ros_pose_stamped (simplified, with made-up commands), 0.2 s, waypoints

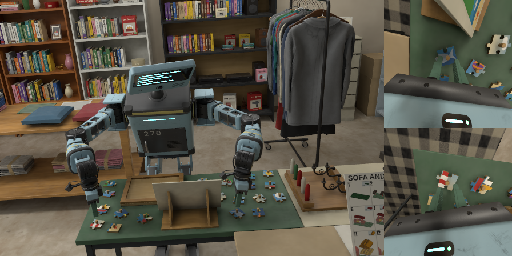R 670 -251 69, -1 0 -100, -93 -37 1, 26. L 639 359 63, 0 -17 -99, -100 -2 0, 26. Base. Camera 1976 233 962, -93 -3 -38, -1 100 -6
right_pose: {position: {x: 0.6695, y: -0.2505, z: 0.0692}, orientation: {x: 0.827, y: -0.563, z: -0.002, w: 0.002}}
right_gripper: {position: 0.0262}
left_pose: {position: {x: 0.6395, y: 0.3593, z: 0.0635}, orientation: {x: 0.712, y: -0.698, z: 0.060, w: 0.059}}
left_gripper: {position: 0.0264}
base: {forward: 0.0000, left: 0.0000, turn_left: 0.000}

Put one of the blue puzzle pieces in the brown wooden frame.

right_pose: {position: {x: 0.6697, y: -0.2507, z: 0.0692}, orientation: {x: 0.827, y: -0.562, z: -0.003, w: 0.003}}
left_pose: {position: {x: 0.6402, y: 0.3574, z: 0.0425}, orientation: {x: 0.711, y: -0.698, z: 0.059, w: 0.059}}
base: {forward: -0.0001, left: 0.0002, turn_left: 0.000}
